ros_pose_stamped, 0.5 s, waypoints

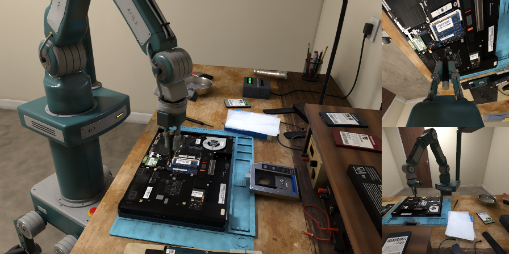R 479 -67 123, 0 0 -100, 100 6 0, 9. Camera 847 -595 540, -45 75 -49, 85 53 3
pose: {position: {x: 0.4792, y: -0.0668, z: 0.1234}, orientation: {x: -0.685, y: -0.728, z: 0.000, w: 0.001}}
gripper: {position: 0.0093}

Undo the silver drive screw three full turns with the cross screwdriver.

pose: {position: {x: 0.4828, y: -0.0691, z: 0.1236}, orientation: {x: -0.944, y: -0.329, z: 0.002, w: -0.002}}
gripper: {position: 0.0001}
